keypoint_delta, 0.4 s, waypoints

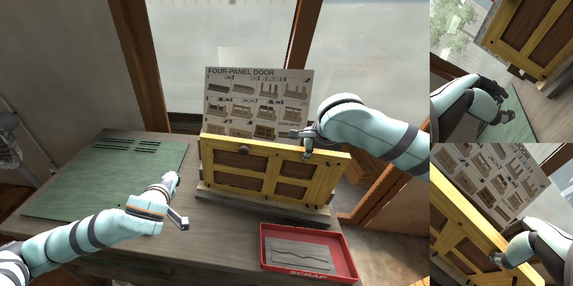R 250 365 401, 0 100 -1, 25 1 97, 16, tips 13 23 104, 19 51 105, 6 52 105. L -131 457 351, -11 91 39, -16 37 -91, 23, tips 13 -21 105, 20 -57 106, 6 -57 105. Base. Head 14 36. Camera 1460, -1 63 78, 100 1 0

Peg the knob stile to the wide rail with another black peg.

R499501500503499515496499486t503523492i499488496m499491496 L339568531541505411516536409t500500500 B500500500
